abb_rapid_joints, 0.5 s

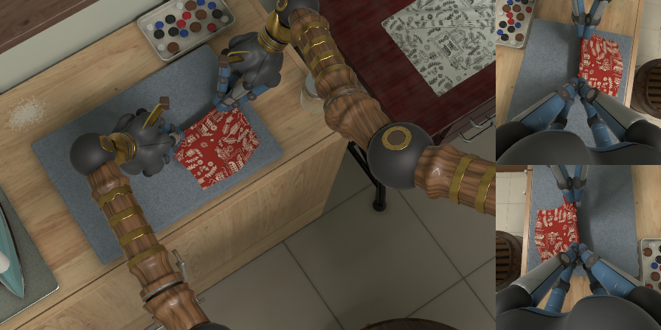R joints -33 67 97 47 -41 -84 20, 829 53 96, -1 61 -79, 70 -56 -44, 3, tips 0 -9 183, 8 3 183, 0 14 182, -10 0 183. L joints 30 40 -39 62 61 -84 60, 817 187 96, 12 -61 -79, -58 -68 44, 2, tips 0 8 183, 8 -2 183, 1 -13 182, -10 0 183. Torso joints 473. Camera 227 424 1713, 26 -19 -94, -55 -84 2
T_ROB_R: MoveAbsJ [-33.5,67.3,96.6,46.6,-41.1,-84.3,20.1], vmax, fine, tool0;
T_ROB_R: g_MoveTo 3.3;
T_ROB_R: Set_thumb [0.0,-9.0,183.2];
T_ROB_R: Set_index [7.9,2.8,182.7];
T_ROB_R: Set_middle [0.2,13.9,182.5];
T_ROB_R: Set_ring [-10.4,-0.1,183.4];
T_ROB_L: MoveAbsJ [29.5,39.7,-38.8,62.2,60.5,-84.3,60.3], vmax, fine, tool0;
T_ROB_L: g_MoveTo 1.6;
T_ROB_L: Set_thumb [0.0,8.5,182.9];
T_ROB_L: Set_index [8.5,-1.6,183.1];
T_ROB_L: Set_middle [0.9,-12.7,182.1];
T_ROB_L: Set_ring [-10.0,-0.3,182.8];
Set_torso [473.2];

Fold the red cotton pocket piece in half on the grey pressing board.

T_ROB_R: MoveAbsJ [-32.6,67.0,96.4,44.8,-40.8,-82.9,20.4], vmax, fine, tool0;
T_ROB_R: g_MoveTo 0.0;
T_ROB_R: Set_thumb [0.0,8.9,174.2];
T_ROB_R: Set_index [-12.1,-0.2,172.6];
T_ROB_R: Set_middle [0.2,-7.1,170.5];
T_ROB_R: Set_ring [9.6,-0.1,172.4];
T_ROB_L: MoveAbsJ [29.0,40.1,-38.6,61.0,60.4,-83.3,59.8], vmax, fine, tool0;
T_ROB_L: g_MoveTo 0.0;
T_ROB_L: Set_thumb [0.0,-19.4,167.5];
T_ROB_L: Set_index [-27.5,0.4,160.1];
T_ROB_L: Set_middle [-0.3,21.4,158.3];
T_ROB_L: Set_ring [24.8,-0.1,159.9];
